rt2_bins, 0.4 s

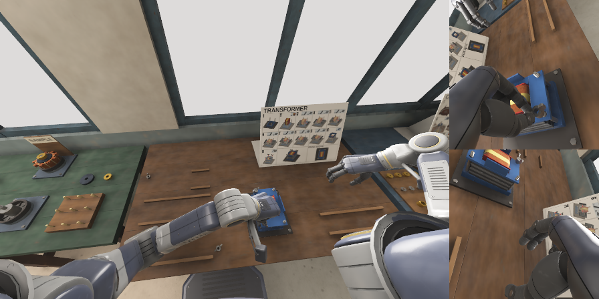R 345 -490 937, 0 0 -100, 36 93 0, 60, tips 15 9 124, 24 84 125, 6 85 125, -10 41 66, -22 39 59. L 251 -159 908, 3 -4 -100, -26 97 -5, 0, tips 15 -41 125, 17 -55 125, 7 -45 63, -10 -42 57, -22 -41 51. Base. Camera 110 -11 1454, 65 -7 -76, -10 -99 0

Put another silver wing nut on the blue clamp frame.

0 128 128 128 128 128 128 96 128 128 128 128 128 128 128 128 128 128 128 128 128 128 128 128 128 126 130 128 128 255 128 128 128 128 128 128 128 128 128 128 128 128 128 128 128 128 128 128
